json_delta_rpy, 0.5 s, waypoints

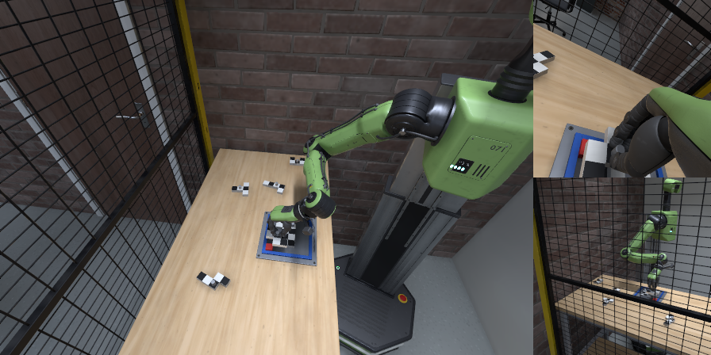R 304 -422 83, 5 -7 -100, 4 -100 8, 6, tips 15 35 125, 24 55 126, 7 57 125, -10 40 63. Base. Camera 760 -212 803, -64 -36 -67, -49 87 0

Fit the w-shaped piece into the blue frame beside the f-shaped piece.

{"arm": {"position": {"x": -4.9, "y": -0.7, "z": -24.5}, "rotation": {"roll": 1.7, "pitch": 0.0, "yaw": -0.4}, "grip": 0.00, "thumb": {"thumb_x": 0.9, "thumb_y": 3.7, "thumb_z": -0.9}, "index": {"index_x": -0.8, "index_y": -3.1, "index_z": -1.0}, "middle": {"middle_x": -0.4, "middle_y": -1.1, "middle_z": -0.1}, "ring": {"ring_x": 0.0, "ring_y": 0.0, "ring_z": 0.4}}}
